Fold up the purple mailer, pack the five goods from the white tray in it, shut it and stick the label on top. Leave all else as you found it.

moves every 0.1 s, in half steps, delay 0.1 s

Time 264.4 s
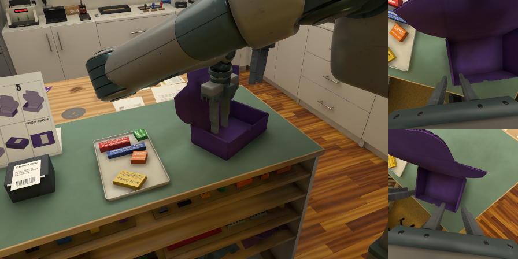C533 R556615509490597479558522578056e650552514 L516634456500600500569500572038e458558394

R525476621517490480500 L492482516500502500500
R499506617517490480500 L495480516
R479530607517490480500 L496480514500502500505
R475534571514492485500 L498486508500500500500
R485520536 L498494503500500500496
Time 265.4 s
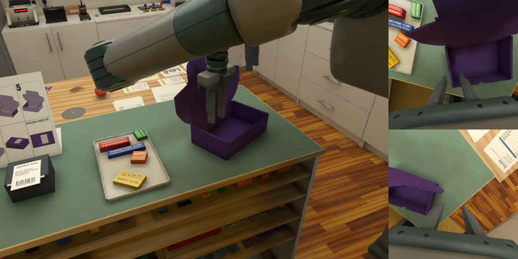C533 R557616537508599493553502585056e637545517 L514629461500600500570500572040e457555396

hold
hold
hold
hold
hold
hold
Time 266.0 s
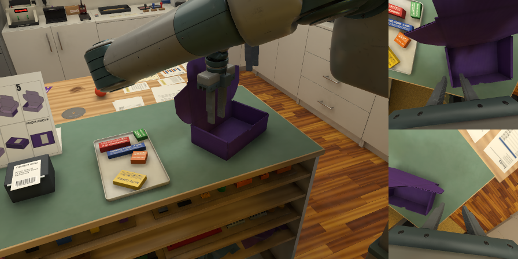C533 R557616537508599493553502585056e637545517 L514629461500600500570500572040e457555396

L505500496
L506500494
hold
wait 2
L472516473500494500507
L440528449500488500513
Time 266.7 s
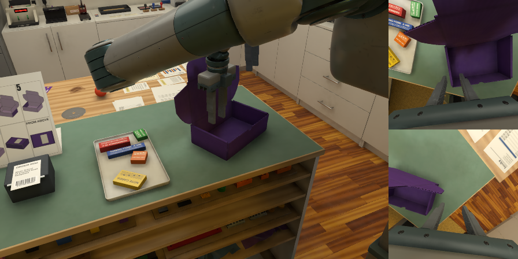C533 R557616537508599493553502585056e637545517 L514629460500600500570500572040e457555395

L413540428500484500500
L406540424500484500507
L406540424500482500500
L408538425500482500507
L408538425500482500500
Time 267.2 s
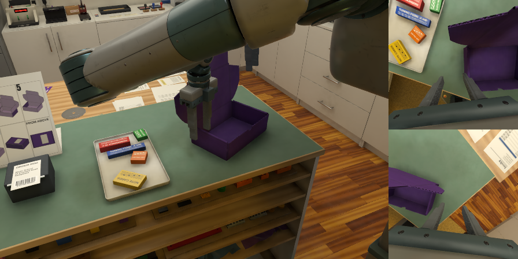C533 R556616537508599493553502585056e637545517 L496637447500600500561500579067e448554372

L408538427499484502506
L404534434499484502500
L399530443499482502500
L390528454500482500500
L384528464500482500500
